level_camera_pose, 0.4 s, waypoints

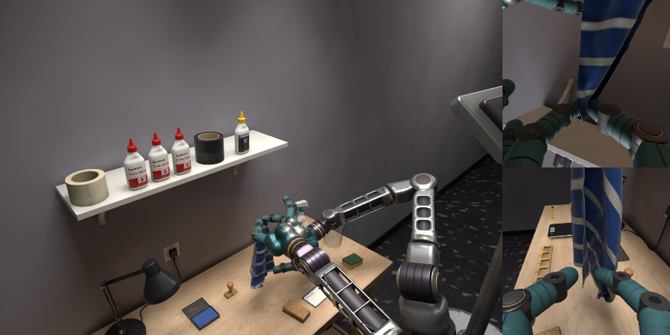R 96 1007 1159, -79 34 -51, -54 1 84, 25, tips 0 -28 232, 37 164 206, 0 25 235, -37 164 207. L 46 756 1120, -42 16 89, -85 26 -45, 0, tips 0 16 233, 37 -125 232, 0 -11 236, -37 -124 232. Camera 2103, 0 42 91, 100 1 0
R524752540421534449446501584025t500500500i500500500m500500500r500500500 L512689530458516589415526455000t500500500i500500500m500500500r500500500

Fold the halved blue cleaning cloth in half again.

R523752539421534450447500585025m500499500r500499500 Lt500491497m500516493r500499500
